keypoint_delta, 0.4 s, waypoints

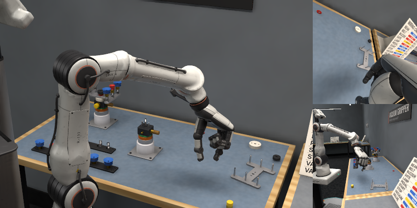R 194 785 1329, -10 96 -27, 89 21 41, 25, tips 22 34 176, 22 99 178, 9 62 106, -14 57 94, -30 56 84. Camera 917, 1 41 91, 100 -1 0

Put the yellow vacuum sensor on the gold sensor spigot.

R531525469532471436530462417t500500500i500500500m500500500r500501499l500500499
